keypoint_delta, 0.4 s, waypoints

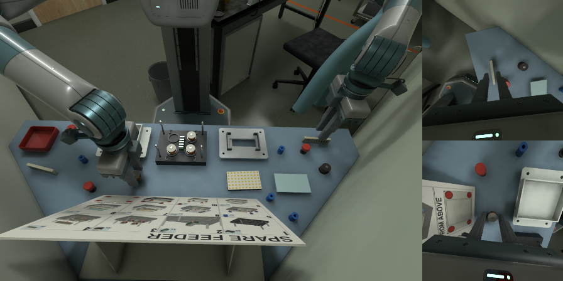R -202 556 255, -2 100 0, 7 0 100, 38. L 356 518 389, 0 100 0, -6 0 -100, 22. Base. Camera 578, 2 83 56, 100 -2 0

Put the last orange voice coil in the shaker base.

R498500500508500536502499461 L500500500 B500500500
